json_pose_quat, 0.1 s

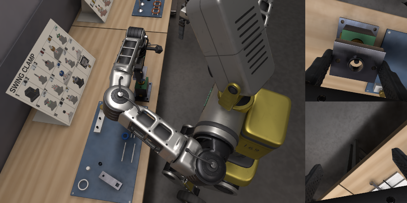R 309 -361 234, 0 0 -100, 25 97 0, 110. L 429 -96 159, 0 0 -100, -31 95 0, 72. Base. Camera 108 393 898, 24 -44 -87, -90 -44 -2
{"right": {"position": [0.309, -0.361, 0.234], "rotation": [0.001, -0.127, -0.992, -0.001], "gripper": 0.110}, "left": {"position": [0.429, -0.096, 0.159], "rotation": [0.001, 0.157, -0.988, -0.001], "gripper": 0.072}, "base": [0.000, 0.000, 0.000]}

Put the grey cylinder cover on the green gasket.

{"right": {"position": [0.309, -0.360, 0.234]}, "left": {"position": [0.429, -0.096, 0.138], "rotation": [0.000, 0.158, -0.987, -0.001], "gripper": 0.062}}
